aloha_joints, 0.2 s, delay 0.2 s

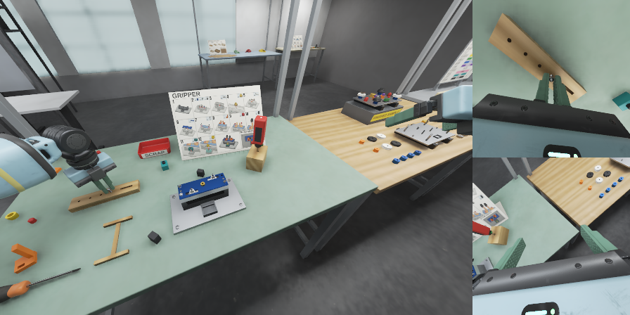R joints 134 79 -81 119 -107 81 -133, 517 -423 315, 71 -10 -70, -15 -99 0, 110. L joints 102 60 -80 78 84 -87 73, 551 458 42, 0 0 -100, 82 -57 0, 10. Torso joints 421. Base. Head 0 40. Camera 191 0 488, 76 0 -64, 0 -100 0
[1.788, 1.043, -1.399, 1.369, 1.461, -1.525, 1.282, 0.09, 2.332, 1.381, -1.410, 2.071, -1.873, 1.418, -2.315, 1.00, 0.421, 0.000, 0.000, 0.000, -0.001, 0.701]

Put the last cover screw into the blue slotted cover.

[1.805, 1.047, -1.389, 1.376, 1.465, -1.552, 1.284, 0.00, 2.332, 1.382, -1.410, 2.071, -1.873, 1.418, -2.315, 1.00, 0.421, 0.000, 0.000, 0.000, 0.001, 0.702]
